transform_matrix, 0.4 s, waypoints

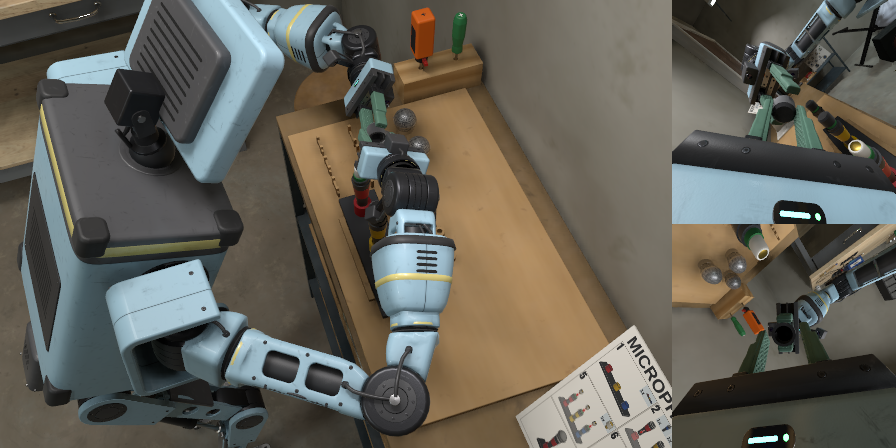R 484 -32 280, 14 91 -39, -90 28 34, 44. L 491 -7 277, -29 -96 2, -47 13 -87, 30. Base. Camera 144 -822 1291, 17 54 -83, 92 -38 -6
right matrix: -0.417 -0.898 0.142 0.484 -0.302 0.284 0.910 -0.032 -0.857 0.337 -0.390 0.280; gripper: 0.044
left matrix: -0.832 -0.472 -0.292 0.491 0.263 0.128 -0.956 -0.007 0.489 -0.872 0.018 0.277; gripper: 0.030
base: 0.000 0.000 0.000

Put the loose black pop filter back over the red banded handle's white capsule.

right matrix: -0.425 -0.893 0.147 0.477 -0.314 0.298 0.901 -0.054 -0.849 0.337 -0.407 0.280
left matrix: -0.840 -0.457 -0.292 0.493 0.236 0.176 -0.956 0.003 0.488 -0.872 -0.041 0.275; gripper: 0.001
